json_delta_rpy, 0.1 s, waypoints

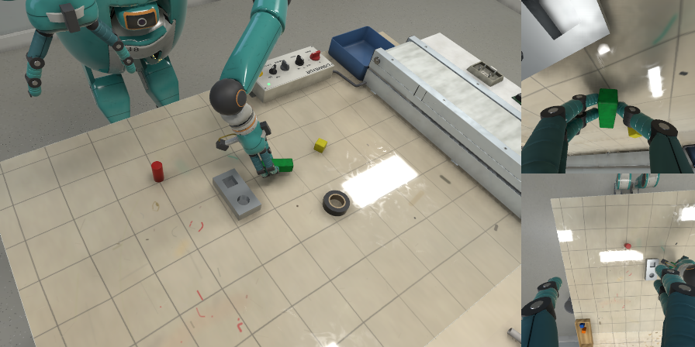R 540 -243 347, 0 0 -100, 0 100 0, 126, tips 0 -75 146, 12 74 147, -12 74 147. L 648 90 39, 21 41 -89, -88 47 0, 20, tips 0 18 145, 12 -19 146, -12 -19 146. Camera 1102 -325 774, -47 40 -79, 55 83 10

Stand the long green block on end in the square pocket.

{"left": {"position": {"x": -0.1, "y": -6.7, "z": 24.3}, "rotation": {"roll": -4.1, "pitch": 0.9, "yaw": 1.0}, "grip": 0.04, "thumb": {"thumb_x": 0.0, "thumb_y": -11.3, "thumb_z": -4.2}, "index": {"index_x": 0.0, "index_y": 10.9, "index_z": -3.3}, "middle": {"middle_x": 0.0, "middle_y": 9.5, "middle_z": -3.0}}}
